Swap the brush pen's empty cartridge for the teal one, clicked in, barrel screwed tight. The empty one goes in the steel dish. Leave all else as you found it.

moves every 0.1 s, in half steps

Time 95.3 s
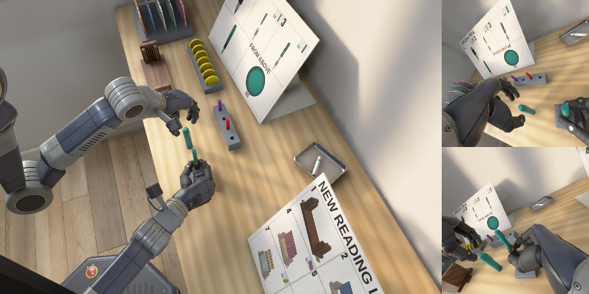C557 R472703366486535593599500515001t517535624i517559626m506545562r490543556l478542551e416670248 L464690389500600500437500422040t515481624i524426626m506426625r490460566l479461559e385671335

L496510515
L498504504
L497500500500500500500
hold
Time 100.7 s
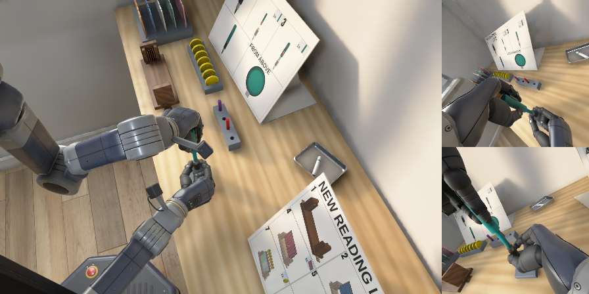C557 R472703366486534593599500515001t517535624i516559626m506545562r490543556l478542551e416670248 L473674364502600507467508406011t515466624i524440626m506442625r490457556l478458551e402672346

L498514497t499491498i499506498
L497518500502500499500
L497530500
L496538498
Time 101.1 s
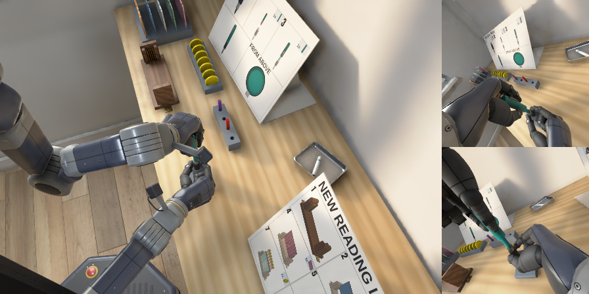C557 R472703366486534593599500515001t517535624i516558626m506545562r490543556l478542551e416670248 L473680364503600508467508406011t514467624i524440625m506442625r490457556l478458551e397672345

L496534498
L497526500
L499514498
Lt501490497m500503499
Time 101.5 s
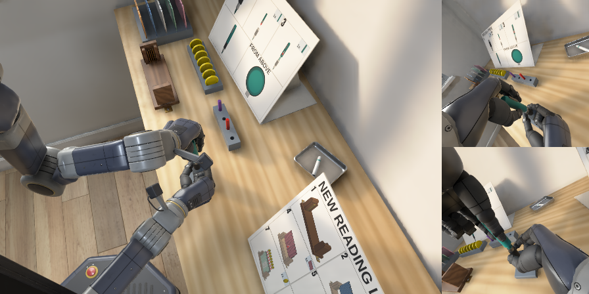C557 R472703366486534593599500515001t517535624i516558626m506545562r490543556l478542551e416670248 L473685364503600508467508406011t514467624i524440625m506442625r490457556l478458551e393672345

L498498497
hold
hold
L498500497498500501500
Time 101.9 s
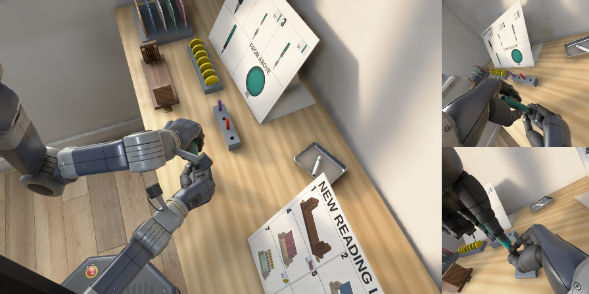C557 R472703366486534593599500515001t517535624i516558626m506545562r490543556l478542551e416670248 L473685364503600507467508406011t514466624i524440626m506441625r490457556l478458551e393672345

L499504498497500502500
L499508498
L499508498
L497508500
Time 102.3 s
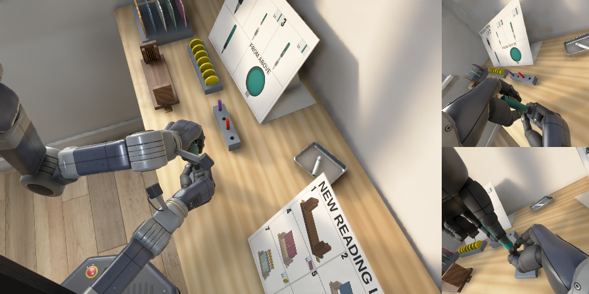C557 R472703366486534593599500515001t517535624i516558626m506545562r490543556l478542551e416670248 L473687365502600506467506406011t514466624i524440626m506441625r490457556l478458551e393672345

L497508500
L498506497
L498504497500502500500
L499502498498514501500t502491497
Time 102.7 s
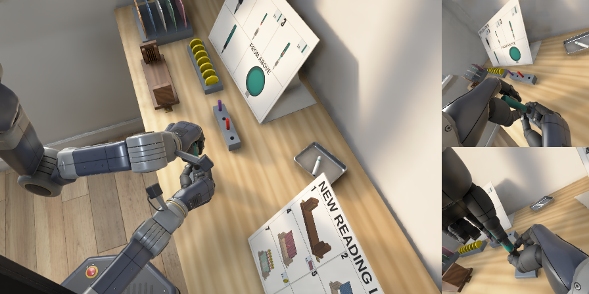C557 R472703366486534593599500515001t517535624i516559626m506545562r490543556l478542551e416670248 L472688365502600506465506407011t514466624i524440626m506441625r490457556l478458551e392672345

L500502500496526501500
L498502501494532502500
L498502501495534504500
Rt502525489 L497502500497534502500
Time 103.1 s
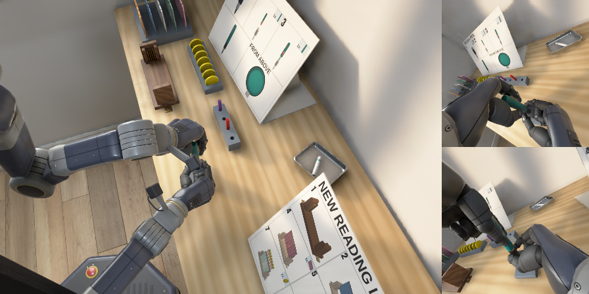C557 R472703366486534593599500515001t517535624i516559626m506545562r490543556l478542551e416670248 L473688365501600502444502417011t516467624i524440625m506442625r490457556l478458551e387672344

L497502500497538502500
L498502497497556502500
Rt502526489i505472486 L498502497498576501500
L499502496500586500500t499490497
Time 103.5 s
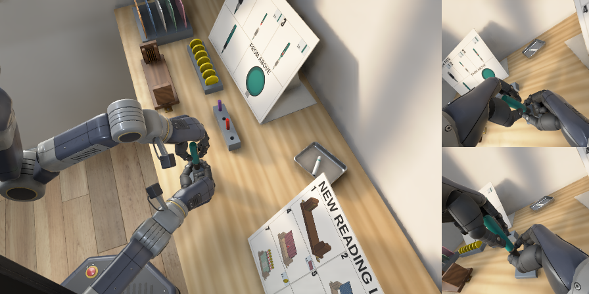C557 R472703366486534593599500515001t516535624i516558625m506545562r490543556l478542551e416670248 L472688365499600500412499452011t516466624i524440625m506442625r490457556l478458551e381671342

L500502497500588500500
L502502496499586498500
L502502499499586498500
L499502498500588500500
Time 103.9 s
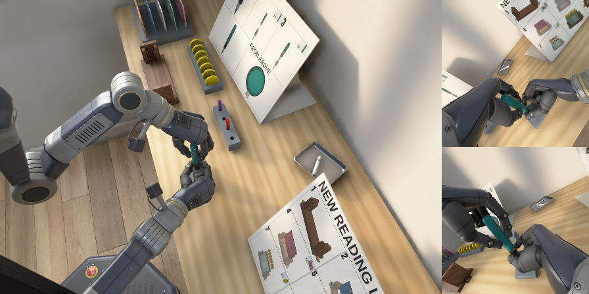C557 R472703366486534593599500515001t516535624i516559625m506545562r490543556l478542551e416670248 L473688365499600500401499515010t516466624i524440625m506442625r490457556l478458551e385672341

L497500500500588500500
L497500500499588498500
L497500500499588498500t499491497
L496500498500586500500
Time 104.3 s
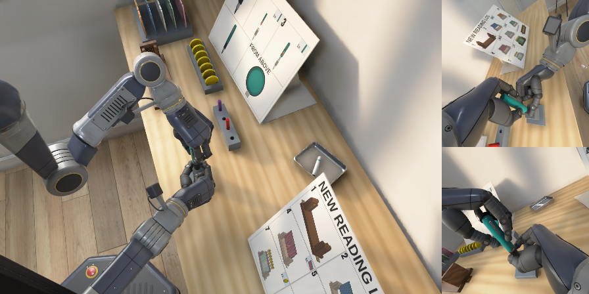C557 R472703366486534593599500515001t516535624i516558625m506545562r490543556l478542551e416670248 L473688366500600500431500572010t516465623i524440626m506441625r490457556l478458551e401672346

L496500495500582500500
L496500495500566500500e539490543
L499498496500546500500e510492554
Rt502527488i505472485 L498498497500536500500e495490561
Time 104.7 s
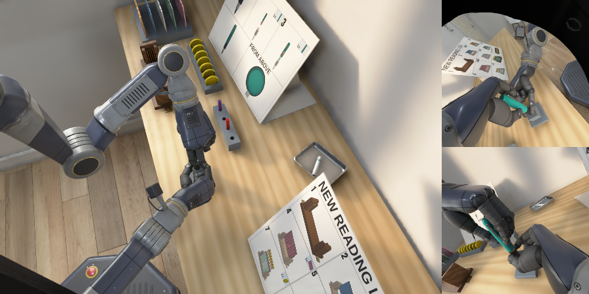C557 R472703366486535593599500515001t516535624i516558625m506545562r490543556l478542551e416670248 L473688365500600500469500595010t515466623i524440625m506441625r490457556l478458551e409670356

L496500495500532500500e494488562
Rt502528488i505471485 L498500494500532500500e497486560
Rt503530486i505469483 L501498494500546500500e506474572
L502500493500562500500e517460590
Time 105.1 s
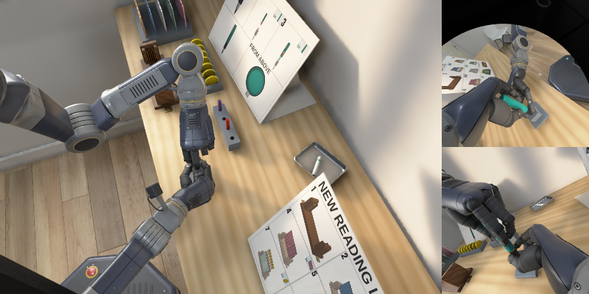C557 R472703366486535593599500515001t516535624i517558625m506545562r490543556l478542551e416670248 L473688365500600501500499600011t515466623i524441625m506442625r490457556l478458551e409666370

L501500494500560500500t499495499i499503499m500501499e521456582
L498500497498542501500t500499500i499500500m500499500e518466554
L498500497498522501500t500501500i500498500m500498500
L499498498500502500500t500502500i500497500m500497500e498492514
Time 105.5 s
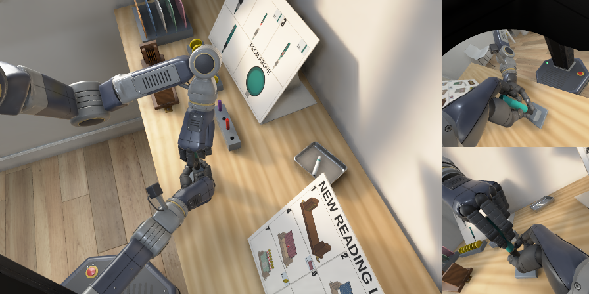C557 R472703366486534593599500515001t516535624i517558625m506545562r490543556l478542551e416670248 L473689365499600500527500596014t515468624i523439626m506440625r490457556l478458551e412659382

L498498497500474500500t500504500i500496500m500496500e478506501
L499500498502438499500t500507500i500492500m500492500r500501502l500501501
L498500497502414499500t500505500r500502504l500502504
L498496497500406500500i500496500m500495500r500504505l501503504
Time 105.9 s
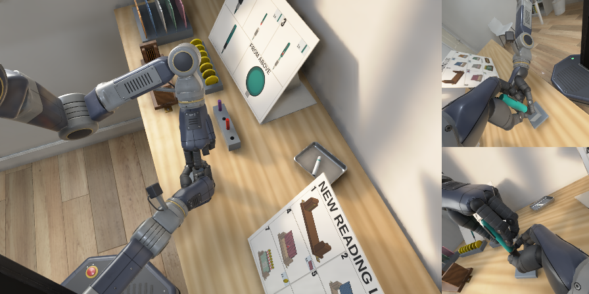C557 R472703366486535593599500515001t516535624i517558625m506545562r490543556l478542551e416670248 L473689365500600500477500597027t515474624i524431625m506432625r490458559l478460553e404664377

L500496497500406500500t500501500r500502506l501501505
L500498497502406499500r500500504
L499500496502406499500t500501501r500499503l500500503
L498498497500406500500r500500502
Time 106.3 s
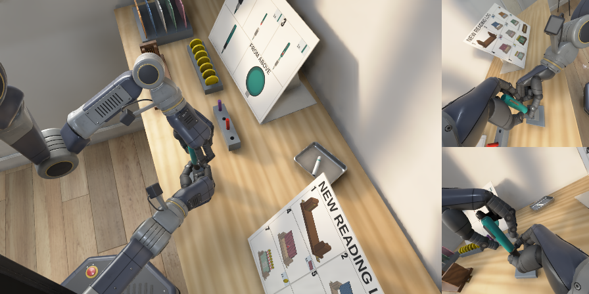C557 R472703366486535593599500515001t516535624i517558625m506545562r490543556l478542551e416670248 L473689365500600500418500558029t515475624i523431626m506431625r490459564l479461558e393671356

L498498497500406500500r500500502l500500502
L498500497503406500500r500500502
Ri505470484 L498500497503406500500l500500501
L498498497502406499500e475488429
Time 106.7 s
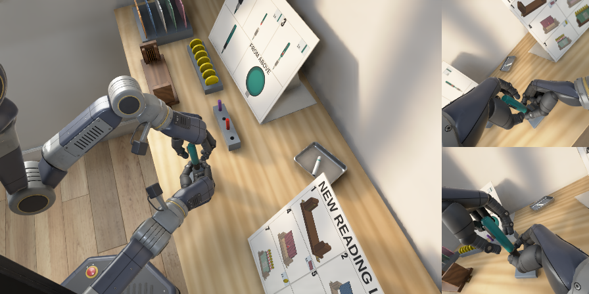C557 R472703366486534593599500515001t516535624i517558625m506545562r490543556l478542551e416670248 L472689365500600499401500489029t515475625i523431626m506431625r490459566l478461559e386671335

L499498496500408500500
L499498496501410502500e492496486
L501498494503414500500
L502498496503420500500
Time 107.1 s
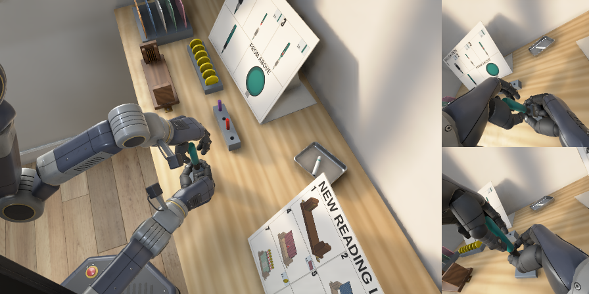C557 R472703366486535593599500515001t516535624i517558625m506545562r490543556l478542551e416670248 L473688365500600499429500429029t515475625i523431626m506431625r490459566l478461559e384670330

L499502496501428502500t500498500i500501500
L497502500501438502500t500494500i500505500m500509500e549504638
L497500500501452502500t500494500i500505500
L499498496500470500500t500494500i500506500m500505500
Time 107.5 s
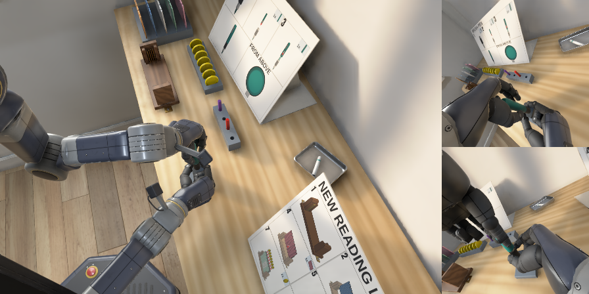C557 R472703366486535593599500515001t516535624i517558625m506545562r490543556l478542551e416670248 L473689365501600500465501406019t515470625i523435626m506439625r490459566l478461559e393671354

L499498496t500500499i500506500m500503500
Lt500496499i500501500m500501500
Lt501492498i500501499m500503499r500500498l501500499
Lt501488497i499502498m500504498r500500497l501500497
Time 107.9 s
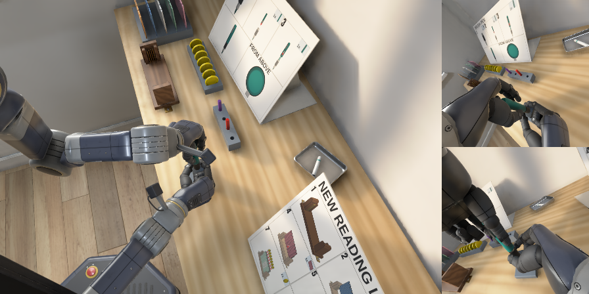C557 R472703366486535593599500515001t516535624i517558625m506545562r490543556l478542551e416670248 L473689365500600500467500406014t515468624i523439625m506440625r490459565l479461559e395671357

L499498498501508502500t502480493i499507497m500509496
L499498498500518500500t503472488i498511496m499513493r500500497l500500497
L498498497500536500500t503470486i498512495m499515492r500500497
L498496497500556500500t502470486m499515492l501499498
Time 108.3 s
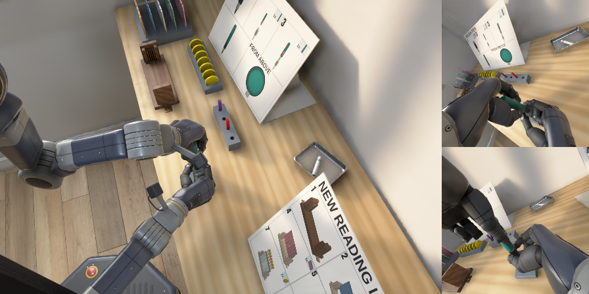C557 R472703366486535593599500515001t517535624i517558625m506545562r490543556l478542551e416670248 L473689365499600499448499415009t517465623i522441624m505441624r490460561l479461555e390672349

L498496497500568500500t502469485i498513495m500516492r500500497l501499498
L499498498502578499500t501470486l500499498
L497498500500586497500t501472488i499511496m500514493r500499497l500500498
L497498500500592497500t500474489m500514494l500500498
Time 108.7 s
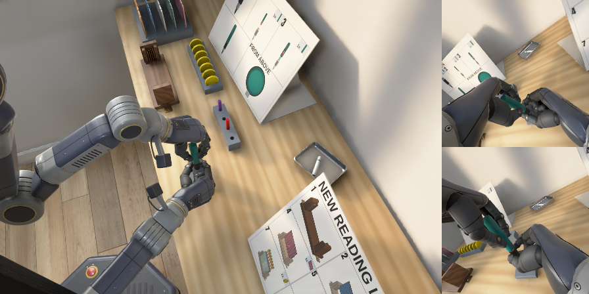C557 R472703366486534593599500515001t517535624i517558625m506545562r490543556l478542551e416670248 L472689365499600499409499459009t517465623i523441624m505441625r490459558l479460553e384670329

L498498501500594497500t500477490i499510496m500513494r499499498l500499498
Rt503529487i505470484 L500498500500596500500t499479492i499509497m501512495
L500498497500596500500t498482493i499508497m500511495r499499499
L499498498499596498500t498483494m500510495
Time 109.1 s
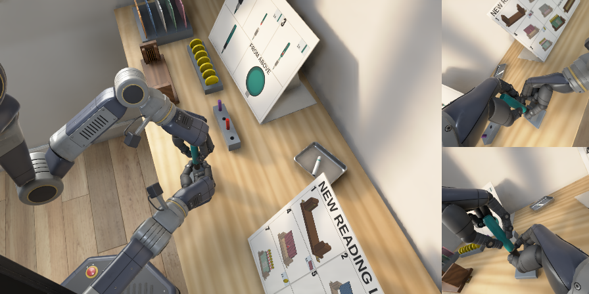C557 R472703366486534593599500515001t517536624i516558625m506545562r490543556l478542551e416670248 L473689365500600501405499530010t516465623i524441624m506440625r490458557l478459551e388672341

L498498497499596498500t498485495i499507498r500498499
L498498497500596500500m499509496e534486617
L498498497498596501500i498506498
L498498497498596501500t499485495
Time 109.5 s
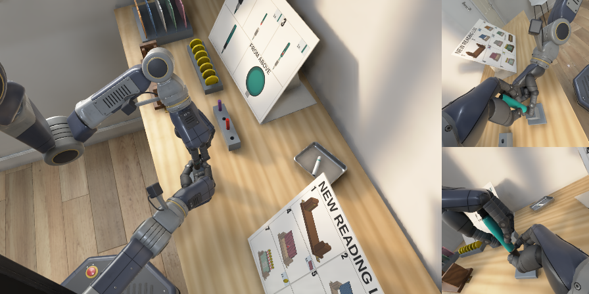C557 R472703366486534593599500515001t517536624i516558625m506545562r490543556l478542551e416670248 L473689365500600501448500586010t515465624i523441624m505440625r490457556l478459551e396669364

L499498496498596501500
L498498494498596501500e556450596
L498496494500594500500t500488496i499505498m500508496e553432605
L498496494500572500500t500495498i500502499m500503498e540434585
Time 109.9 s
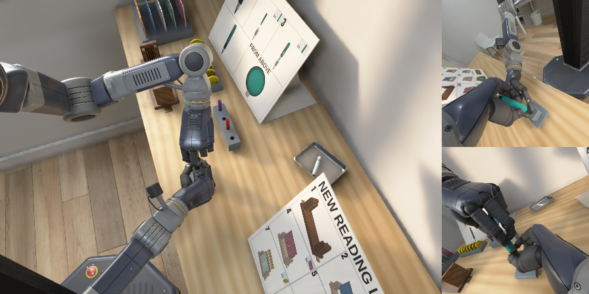C557 R472703366486535593599500515001t517536624i516558625m506545562r490543556l478542551e416670248 L473689365500600501516499599010t515465624i523441624m505441625r490457556l478459551e407659385

L499496496498540501500t500500499i500499500m500499500e526452553
Lt500501500i500498500m500498500
L498498497500492500500t499502500i500497500m500496500e493490515
L498498497500460500500t499503500i500496500m500496500e464506505
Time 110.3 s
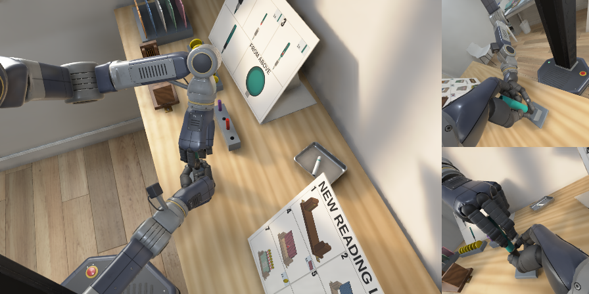C557 R472703366486534593599500515001t517536624i516558625m506545562r490543556l478542551e416670248 L473689365500600500520500598016t515468624i523438624m505438625r490457556l478459551e409652393

L498498497500426500500t499507500i500493501m500493500r500502503l500500502
L496498498500408500500m501494500r500501503l500501503e426548453
L498498497500406500500r500502506l501502506
L499498496500406500500i501499500l501502505
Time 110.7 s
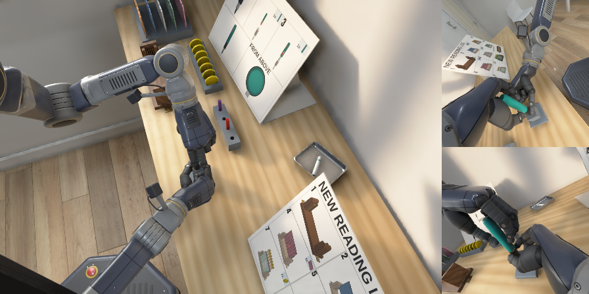C557 R472703366486534593599500515001t517536624i516558625m506545562r490543556l478542551e416670248 L473689365500600499454500589029t514475624i523432625m506431625r490459561l479460556e394661384

L499498496500406500500l500500503e454554384
L498498497503406500500r500500502l500500502
L498498497503406500500r500500502l500500502
L500496497500408500500r500500502
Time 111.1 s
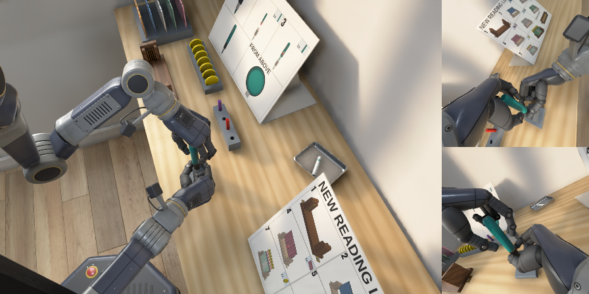C557 R472703366486534593599500515001t517536624i516558625m506545562r490543556l478542551e416670248 L473688365501600499406501535029t514475624i524432625m506431625r490459564l478461559e387671354

L500498497500410500500r500500502e515498332
L498502497501408502500
L494502495502408503500r500501501
L495500496502408503500e503464396
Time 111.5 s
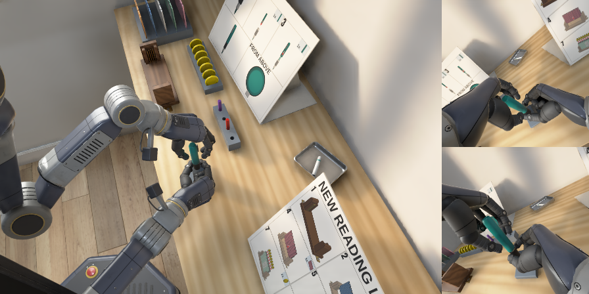C557 R472703366486534593599500515001t517536624i516558625m506545562r490543556l478542551e416670248 L473688365500600499406500466029t514475624i524432625m506431625r490460566l478461559e389668321

L496500495502406503500i500499500
L498502494501406502500
L498500494503408500500i500501500m500501500
L501500494504424502500t501491500i500509500m500505500
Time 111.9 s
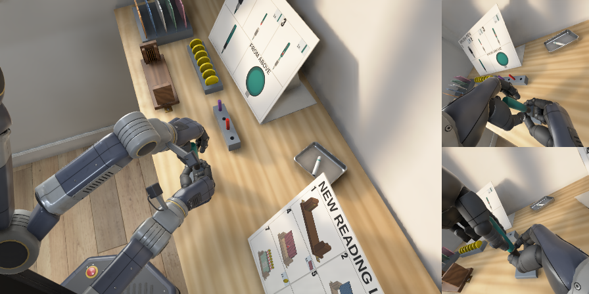C557 R472703366486534593599500515001t517536624i516558625m506545562r490543556l478542551e417670248 L472688365501600499451499413029t514475624i524432625m506431625r490460566l478461559e395659301

L501500494503448500500
L499500496501472502500t500496500i500504500m500505500e525482479
Rt502528487 Lt500503500i500503500m500505500
Lt500501500i499500500m500503500
